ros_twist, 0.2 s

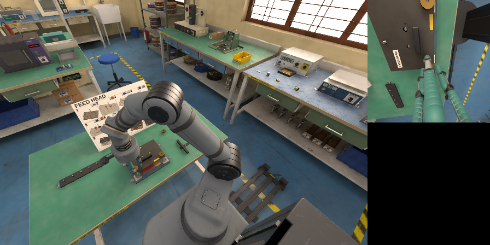R 418 114 84, 0 0 -100, -76 -65 0, 35. Base. Camera 5 122 762, 56 -40 -72, -58 -81 0

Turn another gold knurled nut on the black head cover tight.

twist: {linear: {x: 0.001, y: 0.000, z: -0.001}, angular: {x: 0.00, y: 0.00, z: 2.23}}
gripper: {position: 0.035}
cmd_vel: {linear: {x: 0.000, y: 0.000}, angular: {z: 0.00}}
